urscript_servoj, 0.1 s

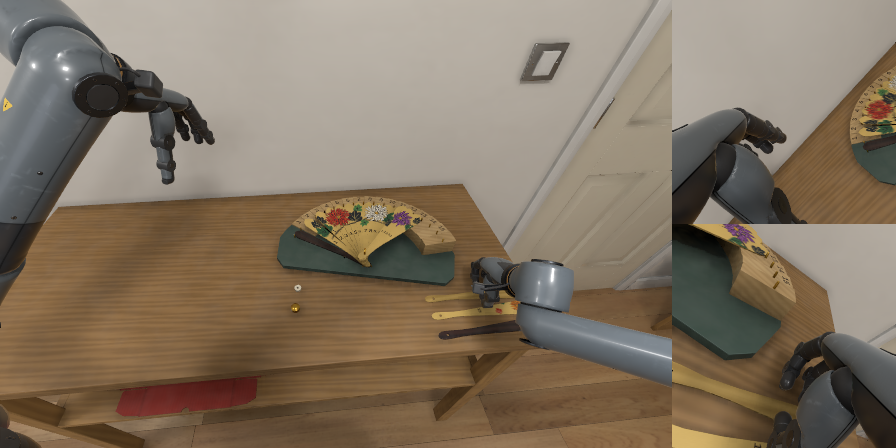R joints 44 79 -81 116 21 -44 84, 544 -267 14, 0 0 -100, 100 -2 0, 11, tips 17 27 107, 26 65 109, 6 44 75, -13 40 67. L joints 26 61 7 128 61 -104 37, 516 319 345, 0 0 -100, -100 0 0, 96, tips 17 13 122, 29 -106 123, 6 -107 125, -18 -107 121. Torso joints 675. Base. Head 8 45. Camera 130 12 612, 70 10 -71, 14 -99 0
servoj([0.7710, 1.3722, -1.4148, 2.0196, 0.3708, -0.7631, 1.4716]) # right
rq_move(225) # right
set_thumb([0.017, 0.027, 0.107]) # right
set_index([0.026, 0.065, 0.109]) # right
set_middle([0.006, 0.044, 0.075]) # right
set_ring([-0.013, 0.040, 0.067]) # right
servoj([0.4483, 1.0658, 0.1164, 2.2420, 1.0570, -1.8075, 0.6459]) # left
rq_move(0) # left
set_thumb([0.017, 0.013, 0.122]) # left
set_index([0.029, -0.106, 0.123]) # left
set_middle([0.006, -0.107, 0.125]) # left
set_ring([-0.018, -0.107, 0.121]) # left
set_torso([0.675])
set_base([0.000, 0.000, 0.0000])
set_head([0.1450, 0.7914])

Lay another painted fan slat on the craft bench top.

servoj([0.8164, 1.3785, -1.4090, 2.0494, 0.4335, -0.7793, 1.4152]) # right
rq_move(226) # right
set_index([0.025, 0.066, 0.109]) # right
set_ring([-0.013, 0.040, 0.066]) # right
servoj([0.4480, 1.0657, 0.1165, 2.2411, 1.0568, -1.8069, 0.6451]) # left
set_base([0.000, 0.000, -0.0003])
